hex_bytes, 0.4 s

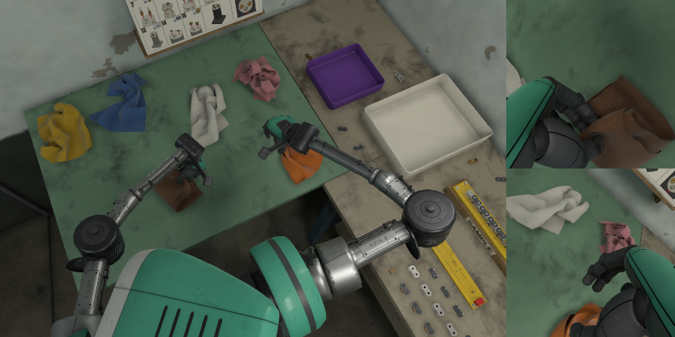R 62 1048 528, 0 100 0, -44 0 90, 46, tips 15 17 124, 24 77 125, 7 77 125, -10 41 66, -22 39 60. L -230 1163 453, -63 73 -26, -56 -66 -50, 5, tips 16 -38 123, 21 -59 124, 5 -59 124, -13 -55 122, -28 -57 109. Base. Camera 2042, 0 92 39, 100 0 0

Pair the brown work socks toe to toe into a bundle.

80080080080080080086C8008008008008008008008008008008008008008008007FC7A483B800800800FFF800800800800800800800800800800800800800800800800800800
